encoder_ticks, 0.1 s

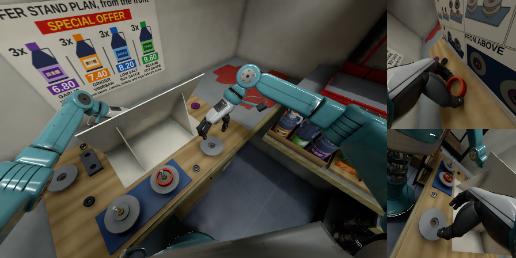R joints 70 41 -65 92 103 -78 -60, 455 -146 113, 0 0 -100, -23 97 0, 68, tips 15 5 124, 21 88 125, 4 88 125. L joints 58 22 -32 53 66 -71 -51, 618 216 29, 0 0 -100, -55 84 0, 51, tips 15 -12 124, 21 -79 125, 4 -78 125. Torso joints 353. Base. Camera 130 -13 526, 65 -11 -75, -16 -99 0
2847,2518,1306,3089,3223,1156,1369,68,15,5,124,21,88,125,4,88,125,2708,2301,1680,2651,2800,1242,1473,51,15,-12,124,21,-79,125,4,-78,125,353,0,0,2048

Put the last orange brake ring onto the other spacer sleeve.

2847,2518,1306,3090,3223,1156,1369,69,15,4,124,21,88,125,4,88,125,2711,2305,1681,2663,2799,1233,1483,36,15,-23,124,21,-72,124,4,-74,124,353,0,0,2048
